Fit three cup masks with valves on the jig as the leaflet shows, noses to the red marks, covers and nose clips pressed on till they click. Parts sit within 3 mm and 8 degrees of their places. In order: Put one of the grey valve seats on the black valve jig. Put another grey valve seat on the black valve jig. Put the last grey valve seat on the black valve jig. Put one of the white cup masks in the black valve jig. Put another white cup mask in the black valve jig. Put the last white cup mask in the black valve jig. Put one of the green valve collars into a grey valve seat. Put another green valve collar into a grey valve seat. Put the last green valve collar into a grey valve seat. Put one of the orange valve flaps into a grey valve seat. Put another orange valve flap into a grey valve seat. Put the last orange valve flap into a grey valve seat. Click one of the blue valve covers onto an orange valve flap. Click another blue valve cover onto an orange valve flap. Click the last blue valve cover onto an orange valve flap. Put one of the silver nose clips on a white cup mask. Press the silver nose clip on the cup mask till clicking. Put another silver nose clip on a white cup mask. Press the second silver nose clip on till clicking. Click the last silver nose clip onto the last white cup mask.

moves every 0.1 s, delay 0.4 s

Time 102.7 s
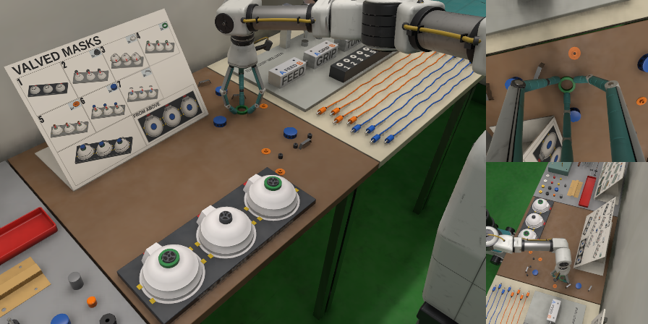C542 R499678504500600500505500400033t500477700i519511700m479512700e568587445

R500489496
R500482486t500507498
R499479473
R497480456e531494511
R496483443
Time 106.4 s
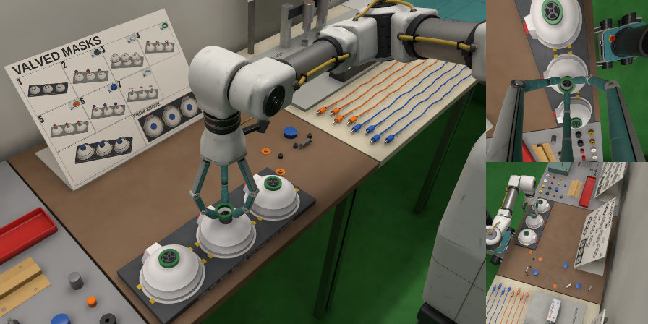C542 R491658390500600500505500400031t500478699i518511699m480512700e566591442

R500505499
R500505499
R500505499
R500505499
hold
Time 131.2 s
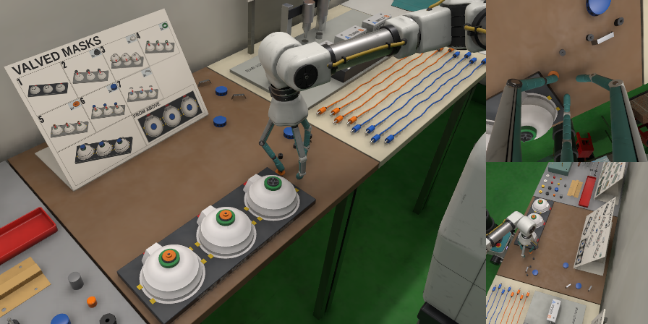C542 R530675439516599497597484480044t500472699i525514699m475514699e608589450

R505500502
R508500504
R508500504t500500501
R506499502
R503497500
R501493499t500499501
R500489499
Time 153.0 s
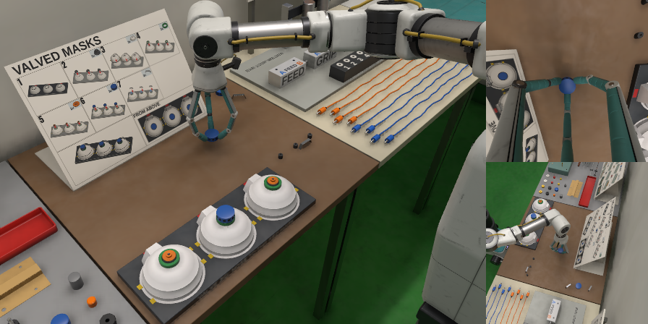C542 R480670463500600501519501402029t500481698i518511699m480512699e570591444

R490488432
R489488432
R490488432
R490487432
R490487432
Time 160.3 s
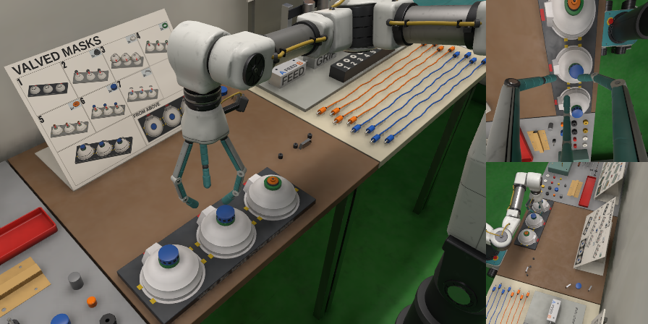C542 R483650392500600494519494402051t500468699i527516699m472516699e556591451

Re500502501
R500498499e499504502
Re498506502
Re498507503
Re497508503
Re496509503
R500498498e496510503
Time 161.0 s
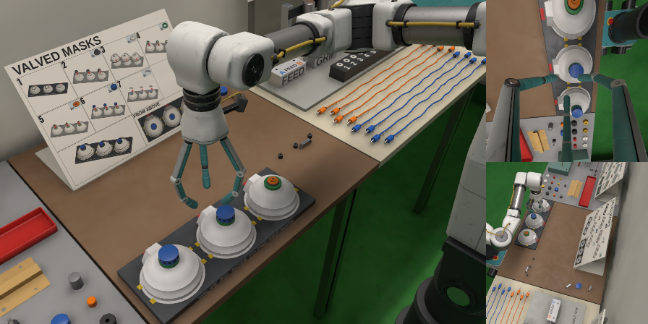C542 R483650392500600494519494402051t500468699i527516699m472516699e556592451

Re495512503
Re494513504
Re493514504
Re493514504
Re493514504
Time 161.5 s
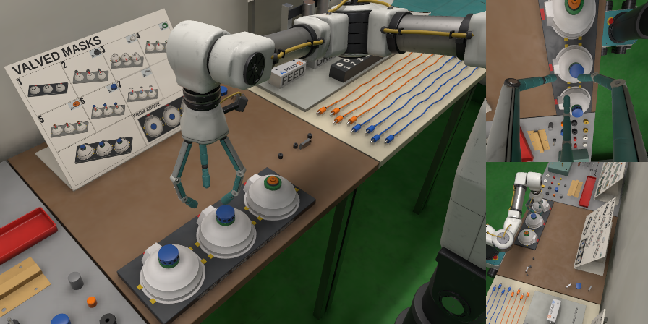C542 R483650392500600494518494402051t500468699i527516699m472516699e554595452

Re492514504
Re491515504
Re490515504
Re490515504
Re490515504
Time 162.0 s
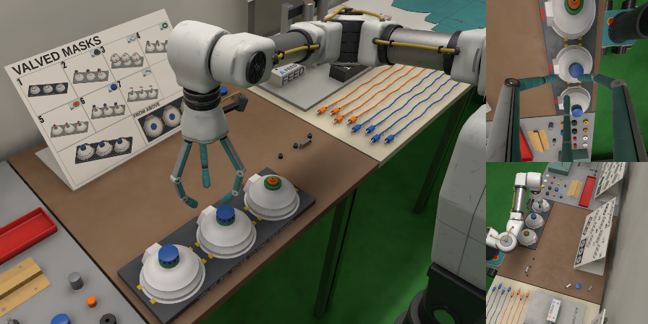C542 R483650392500600494518494402051t500468699i527516699m472516699e551601453

Re490514504
Re490514504
Re489514504
Re489515504
Re488515504
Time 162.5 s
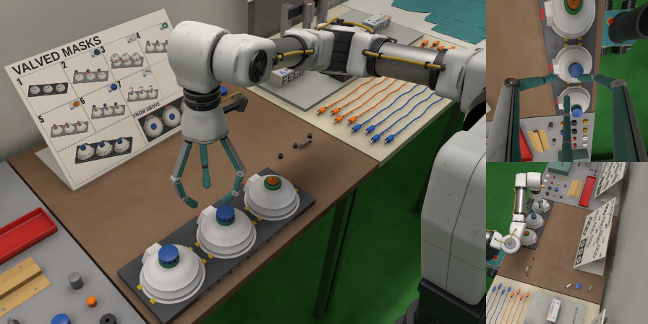C542 R483650392500600494519494402051t500468699i527516699m472516699e547607455

Re488515504
Re488515504
Re488514504
Re488514504
R500500498e488512505
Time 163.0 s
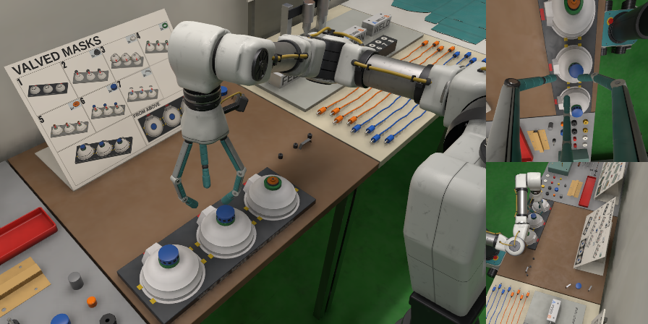C542 R483650392500600494519494402051t500468699i527516699m472516699e542613456

Re489509505
R500500499e492506505
Re494504505
hold
Re497503503
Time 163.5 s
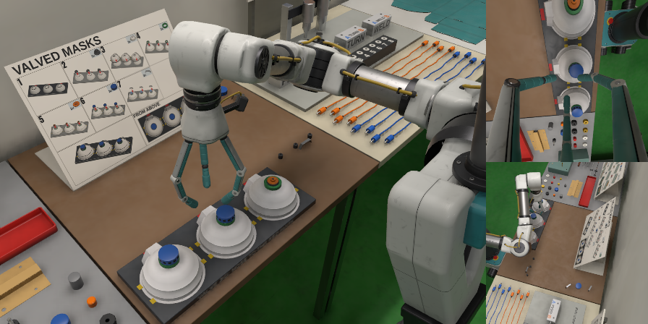C542 R483650392500600494519494402051t500468699i527516699m472516699e537619458

hold
hold
hold
hold
R500501507e508495509
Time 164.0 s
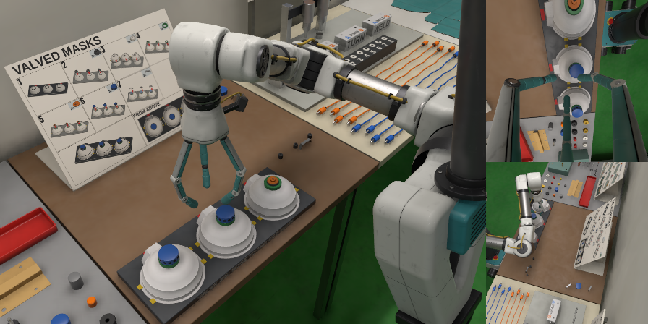C542 R483650392500600494519494402051t500468699i527516699m472516699e534620459

R500502518e517487518
R501503535e531474529
R501503547e540467534
R501503558500499500500e548460535
R501503563501498500500e549460531
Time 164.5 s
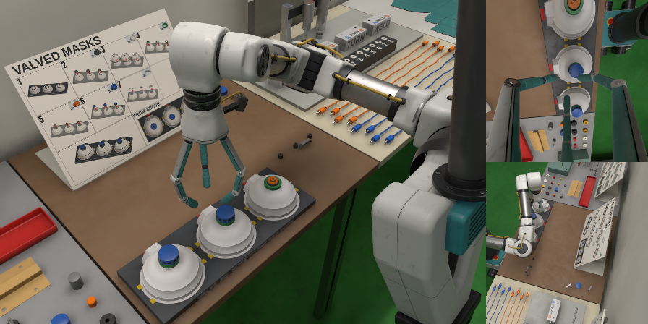C542 R483650392500600494519494402051t500468699i527516699m472516699e534620460

R501503566501497500500e549462526
R501503565e542477521
R500503566501498501500e534493518
R500504566501498500500e528506516
R500504566502498500500
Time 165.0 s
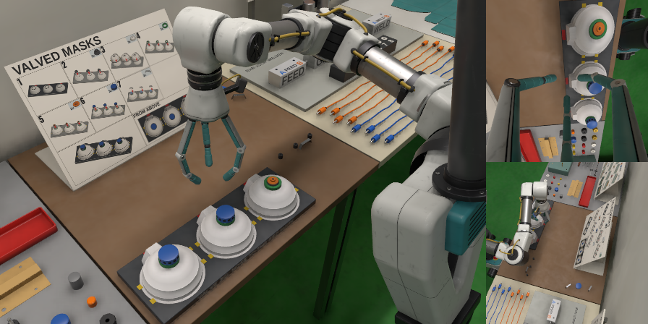C542 R483652412501600495520495402051t500468699i527516699m472516699e550605473

R501504566502497500500
R501504565
R501504566502498500500
R501504565502498500500
R501503565502497500500e511505505
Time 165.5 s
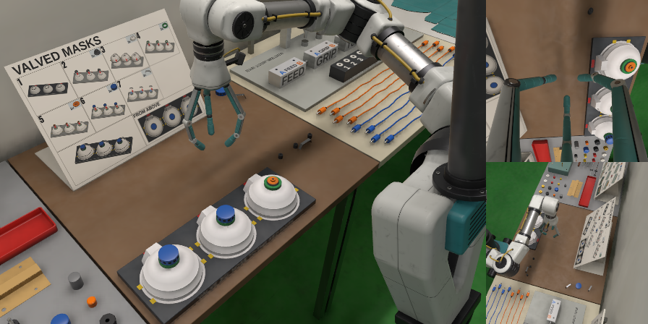C542 R483654441501600495523495403051t500468699i527516699m472516699e565601481

R501504565e509505504
R501504566502498500500e505502502
R501504566502498501500
R501503565502497501500
R501503565502497501500
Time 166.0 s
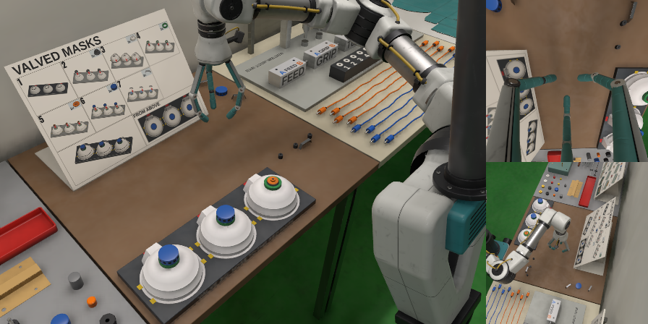C542 R483656469501600497527497404051t500468699i527516699m472516699e571605484

R501504565502498500500
R501506565503498500500
R501509563503498500500
R501519556
R501528546502499500500
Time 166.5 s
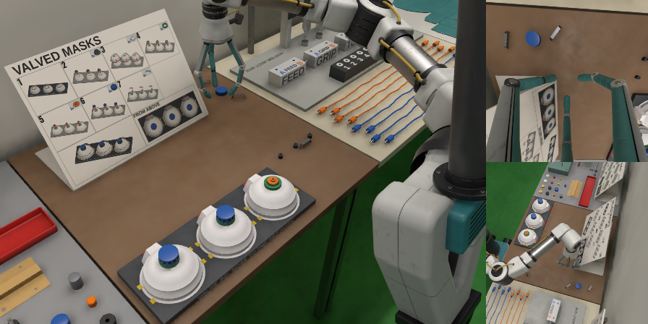C542 R483658498500600497530498405051t500468699i527516699m472516699e572606485

R501531529
R500528513
R500517503e498508500
hold
hold
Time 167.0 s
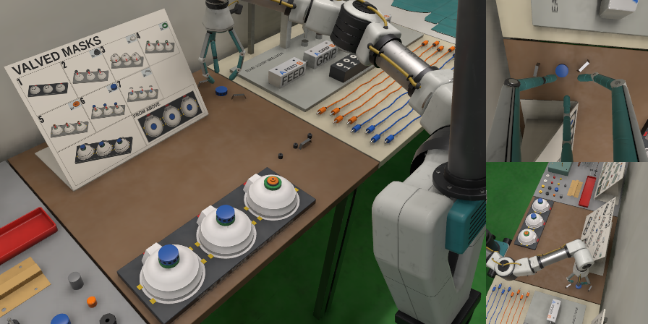C542 R483664524500600499533499405051t500468699i527516699m472516699e563608481

hold
R501499498
hold
hold
hold
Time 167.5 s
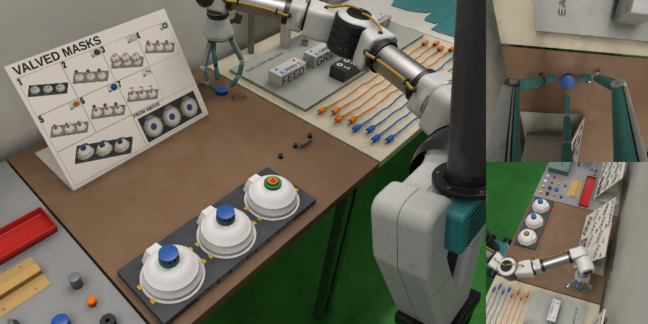C542 R483672528500600500533500406051t500468699i527516699m472516699e562611481

R501498498
R502498498
hold
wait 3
R500506497t500504500i497498500m504498500
R499513496
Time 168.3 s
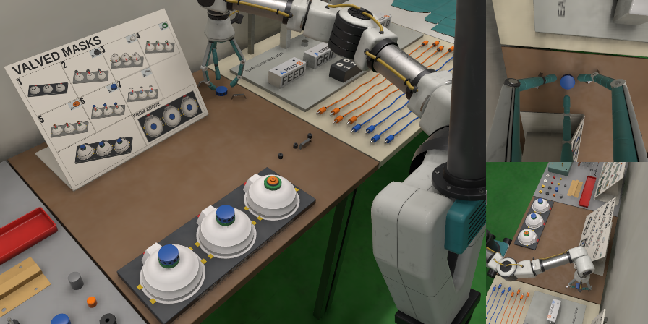C542 R483672528500600500533500406051t500468699i527516699m472516699e563611482

R499517497i497498500m504498500
R500513498t500503501i497498501m504498501
R500507498t500503501i497498501
Rt500504500i496497500m504498500
Rt500506500i495497500m505497500
Ri495497500m505497500
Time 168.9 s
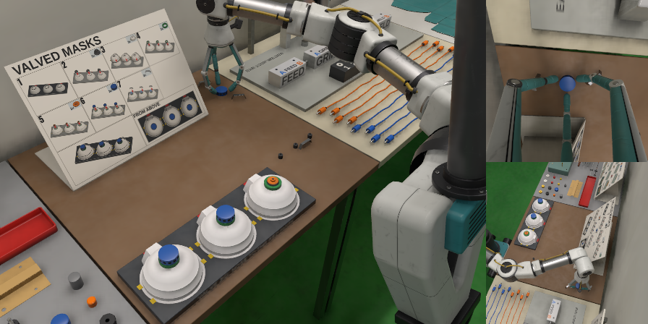C542 R483676528500600500533500406043t500472699i524514699m476514699e563613482

Rt500501500i499499500m501499500
R501498498t500506498i491495497m509495497
R501494498t500513495i483490493m516491493
R501488497t500517494i478487491m522488491
R503480490
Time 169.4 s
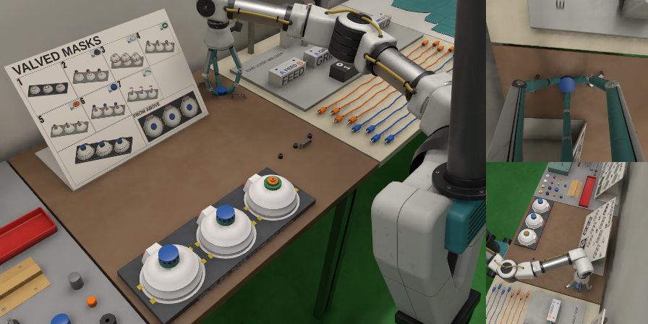C542 R483677528500600500533500406032t500478700i520511700m481511700e564614482

R505475481t500514496
R510475465500501500500i479488492e526492509
R514478451500502500500e533494512
R517484440500503500500e536497513
R518488436499504500500i478487492m520489493e532500511
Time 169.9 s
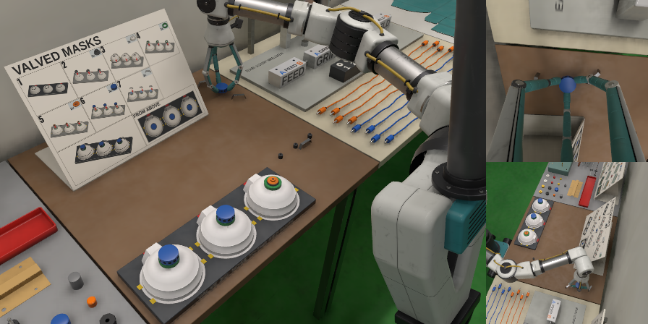C542 R483674526500600500533500406028t500480698i519511699m483510699e564613482

R518490435499505500500e528500508
R518490435499505500500e522499506
R517489434499505500500e518498504
R517490435499505499500e514498503
R517491435499505499500e511498502
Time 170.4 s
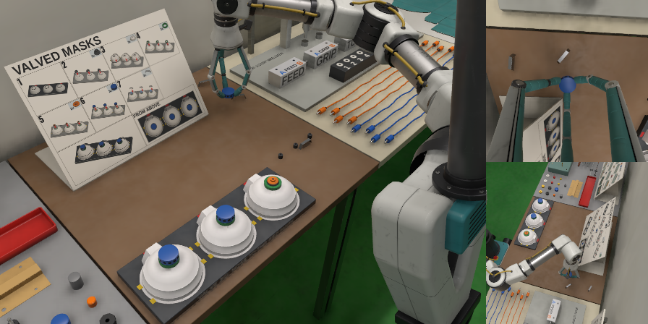C542 R489666505500600501529501404028t500480698i519511700m483510699e578610488

R518490435499505499500m521490493e508496501
R518490434499505500500e505494500
R517490435499505500500e502492499
R517490435499505499500
R517490435498505499500
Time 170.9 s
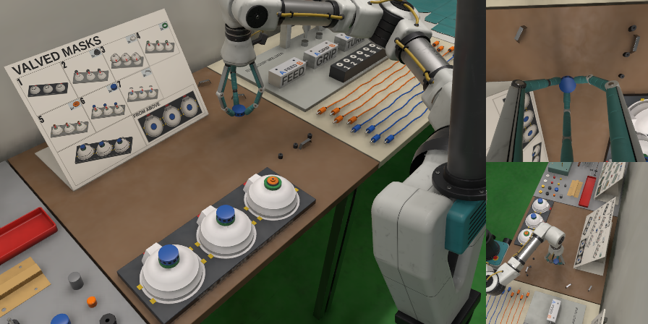C542 R497663479500600501522501403028t500480698i519511700m483510699e586609490

R518490435499505499500
R518490436499505500500
R518490436499504500500e487485494
R517491436499504500500e484484493
R517493438499504499500e481482491
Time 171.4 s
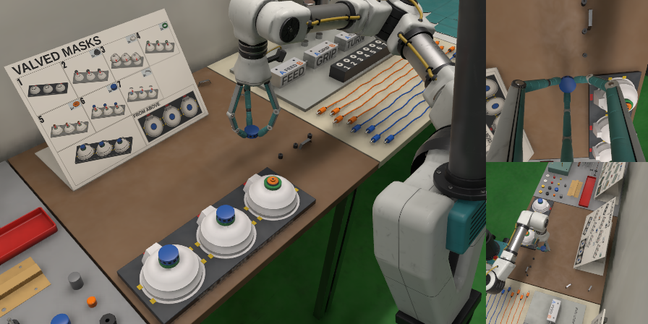C542 R505659451500600501515501401028t500480698i519511700m483510699e587605489

R516495441
R513500454
R509504468
R504505483
hold
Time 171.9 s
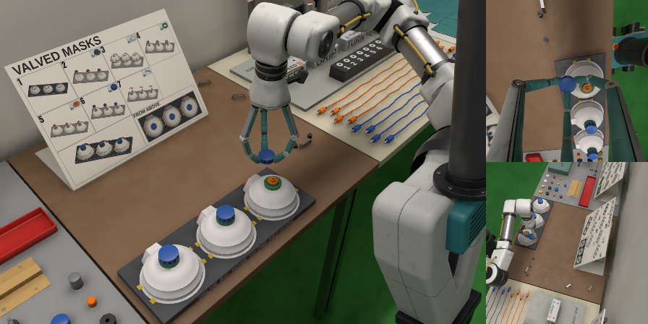C542 R513656425500600501508501400028t500480698i519511700m483510699e580598486

Ri478488491m521490492
hold
hold
hold
hold
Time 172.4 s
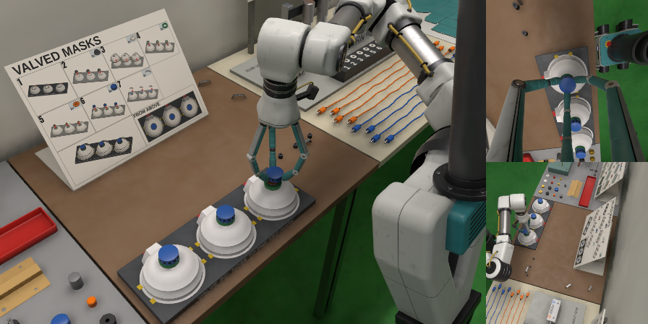C542 R516657415500600500508500400028t500480698i519511700m483510699e574595483

R499499499
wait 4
R499500498501500502500
R499501498501500503500
R499503498501500503500i477489491m521491492
R500505498500500502500
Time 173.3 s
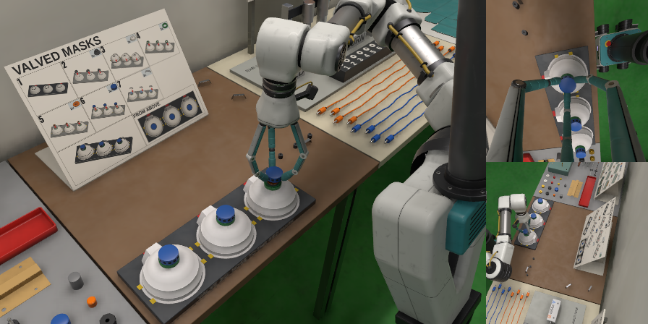C542 R516657415500600500508500400028t500480698i519511699m483510699e574595483

R500506499
R500507499
R500507499
R500506498
R500504498
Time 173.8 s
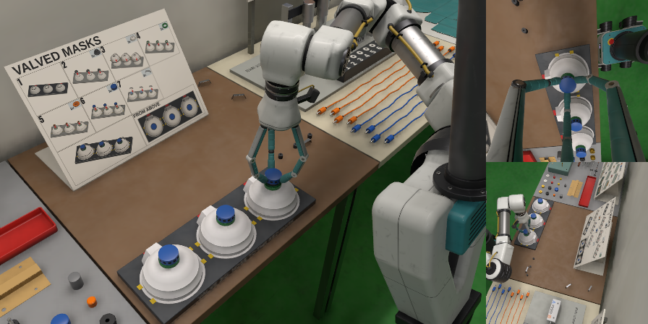C542 R515658415497600501508501400028t500480698i519511699m483511699e574596484

hold
hold
R500501499
hold
hold
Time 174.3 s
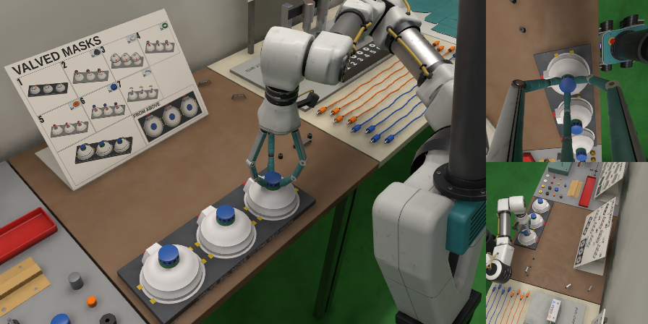C542 R515661415497600500508501400028t500480698i519511699m483511699e575598484

R500500499t500506499i488494497m511495497
Rt500499500i500500501m500500501
Ri501500500m499500500
R500499499t500499500i501501500m499501500
R500495499t500498500i501501499m499501499
R500490498t500497500i502501500m498501500
R500483498t500491500i507504500m492504500
R501478499m492504500
R504477507500499500500t500494500i504502500
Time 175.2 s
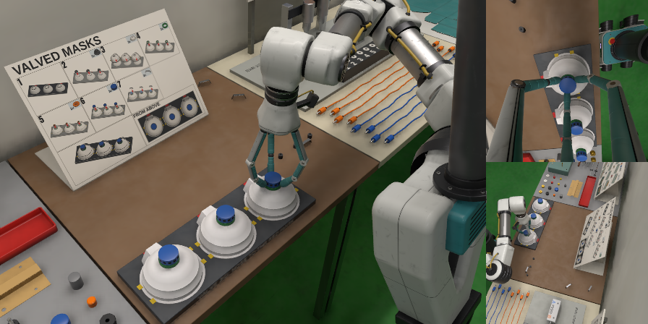C542 R515661415497600500508501400033t500478699i521512699m481512699e575598484

R509480516500496500500t500498501
R516491531500490499500e536508512
R522502542501484499500e547518516
R526512550501480499500e555528517
R527517552501478499500e557530514
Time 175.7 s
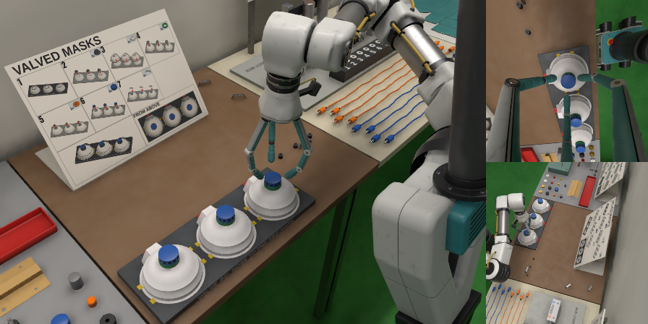C542 R516654416497600500508501400051t500468699i528516699m472516699e576595484

R528519552501478498500
R527519552501478498500
R528519552501477498500
R527519552501477499500
R526520549501478499500
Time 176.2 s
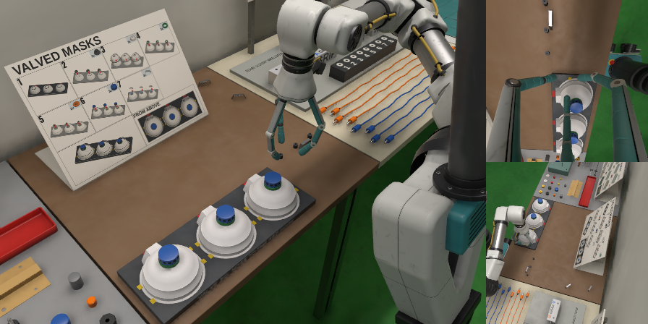C542 R525656435497600500533501406051t500468700i528516699m472516699e594602490

R524520545501480499500
R518519534501487499500
R512517522
R506511510501498500500
R502505503
